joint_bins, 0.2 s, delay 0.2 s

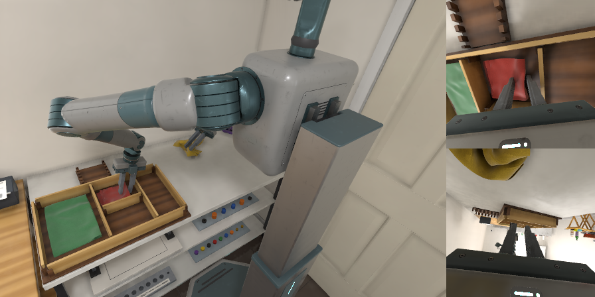R joints 44 20 -59 48 119 -77 -106, 602 -34 110, -26 87 -41, -96 -29 0, 22. L joints 69 38 -118 90 62 -63 -113, 541 332 20, 0 24 -97, -1 -97 -24, 32. Torso joints 931. Base. Camera -319 550 855, 62 -56 -56, -60 -79 12

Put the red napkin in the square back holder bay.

128 128 128 128 128 128 128 44 128 133 130 130 133 135 122 74 128 128 128 128
